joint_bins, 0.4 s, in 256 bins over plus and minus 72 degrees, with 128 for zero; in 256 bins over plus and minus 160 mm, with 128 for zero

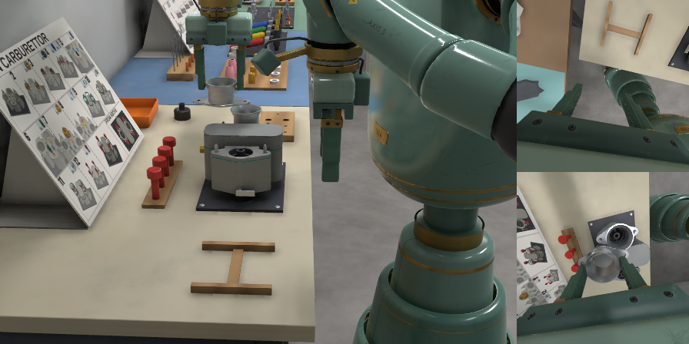R joints 101 40 -98 119 -120 102 -27, 398 -147 190, 0 0 -100, -96 28 0, 58. L joints 65 61 -56 138 135 -134 105, 325 246 194, 0 0 -100, -28 -96 0, 72. Torso joints 373. Base. Camera 590 1008 529, -20 -89 -40, -98 22 -1

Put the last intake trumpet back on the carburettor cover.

123 108 130 122 125 128 143 124 128 128 128 128 128 128 128 166 128 128 128 128
